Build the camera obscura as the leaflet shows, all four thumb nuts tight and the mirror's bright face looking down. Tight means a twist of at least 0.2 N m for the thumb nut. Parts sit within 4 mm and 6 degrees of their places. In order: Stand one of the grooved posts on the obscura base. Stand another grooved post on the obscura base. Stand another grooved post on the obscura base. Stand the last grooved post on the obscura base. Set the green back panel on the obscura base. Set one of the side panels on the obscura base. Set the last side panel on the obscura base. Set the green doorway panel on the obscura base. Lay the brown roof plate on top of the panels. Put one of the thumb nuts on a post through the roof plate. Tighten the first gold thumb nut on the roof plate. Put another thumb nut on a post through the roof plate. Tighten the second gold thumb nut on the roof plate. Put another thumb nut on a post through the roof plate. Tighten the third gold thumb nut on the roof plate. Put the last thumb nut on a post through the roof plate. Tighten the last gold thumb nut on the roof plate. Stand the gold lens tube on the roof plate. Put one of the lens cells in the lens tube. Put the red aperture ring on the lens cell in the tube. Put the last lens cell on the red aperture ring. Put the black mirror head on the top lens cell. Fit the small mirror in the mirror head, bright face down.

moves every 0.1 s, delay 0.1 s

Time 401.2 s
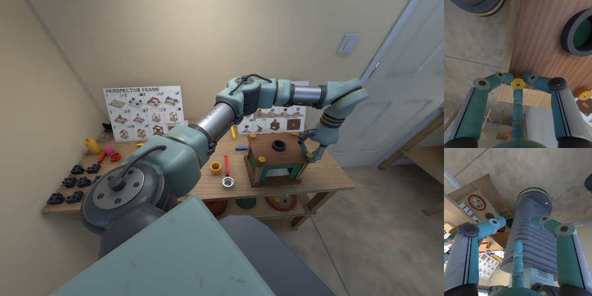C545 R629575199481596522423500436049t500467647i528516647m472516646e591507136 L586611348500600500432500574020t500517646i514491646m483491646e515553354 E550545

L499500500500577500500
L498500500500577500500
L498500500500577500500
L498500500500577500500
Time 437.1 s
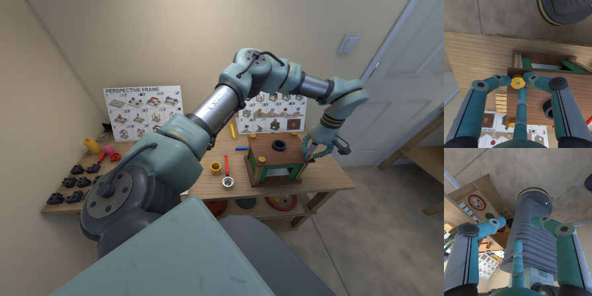C545 R629575199481596522423500436049t500467647i528516647m472516646e591507136 L586611348500600500424500435023t500519646i512485645m480499646e517537350 E550545

Lt500505500i506500500m496493500
Lt500504501i506502501m496492501
Li505503501m499492501
Li504502501
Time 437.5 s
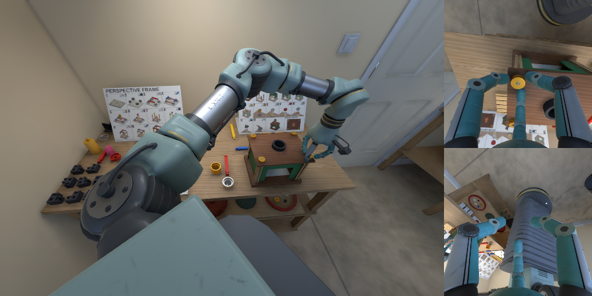C545 R629575199481596522423500436049t500467647i528516647m472516646e591507136 L586611348500600500424500435030t500523646i517484645m478494646e517537350 E550545

L498498500t500501500
L498492500m501499500
L499483500
L499471501
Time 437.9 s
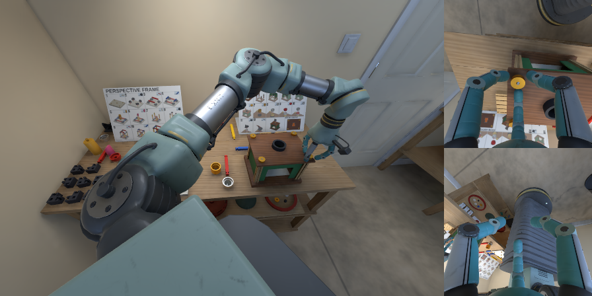C545 R629575199481596522423500436049t500467647i528516647m472516646e591507136 L586611348500600500424500435035t500525646i522487646m477488647e517537350 E550545

L496464500500499500500t500505500i504498500m496497500
L484468497500489499500t500513500i512494500m489493500
L471477495501478498500t500514500i512494500m488493500
L464487497502467497500i509495500e464493517
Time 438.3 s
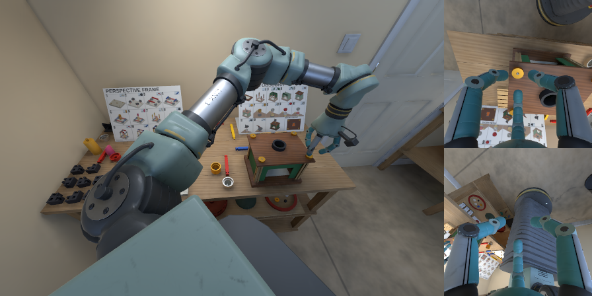C545 R629575199481596522423500436049t500467647i528516647m472516646e591507136 L586603348500600500424500435039t500528646i523486647m476486647e515531350 E550545

L464493501502462496500
L468496504501460495500t500501500
L471498506501459495500
L472499507500459495500
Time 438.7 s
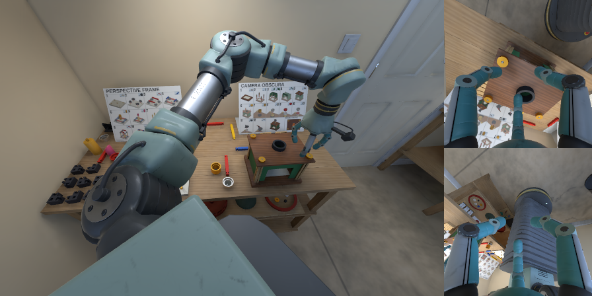C545 R629575199481596522423500436049t500467647i528516647m472516646e591507136 L575598347504600503456504410064t500540646i534480647m466480647e503530355 E550545

L473499508500459495500
L473499508500459495500
L474500508499459495500
L474500508498459495500
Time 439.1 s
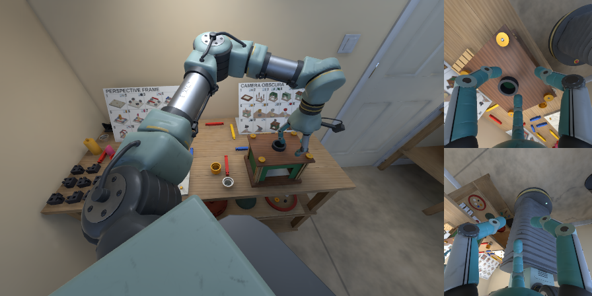C545 R629576199481596522423500436049t500467647i528516647m472516646e591507136 L566598350508600506500506400064t500540646i534480647m465480647e493531359 E550545

L474501508498459494500
L474501509498459494500
L474501509498459494500
L474501509497459495500
